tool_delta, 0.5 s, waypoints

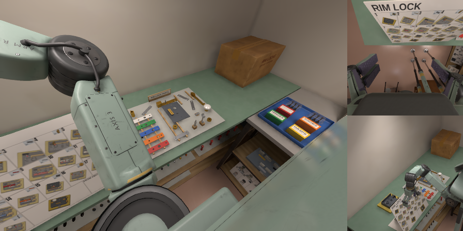R -432 207 31, 0 100 0, 87 0 50, 120. Base. Head -30 48. Camera 544, 0 74 67, 100 0 0

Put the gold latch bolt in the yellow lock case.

R559518500500500526489 B500500500
